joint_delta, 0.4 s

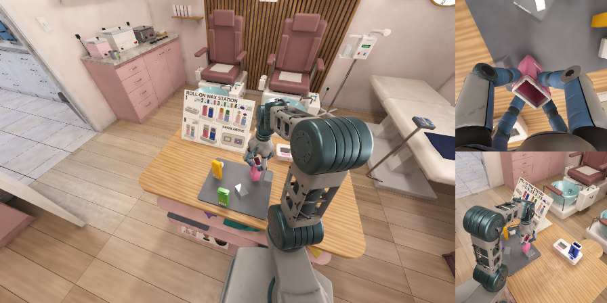R joints -22 -4 3 118 0 59 -4, 495 201 989, 0 0 -100, 87 50 0, 52, tips 0 -34 158, 26 0 157, 0 36 158, -25 0 156. Torso joints 595. Base. Camera 15 188 1566, 64 21 -74, 31 -95 0

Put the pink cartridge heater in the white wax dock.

R500500490488500522500484t500534483i461500473m500453471r536500476 B500500500
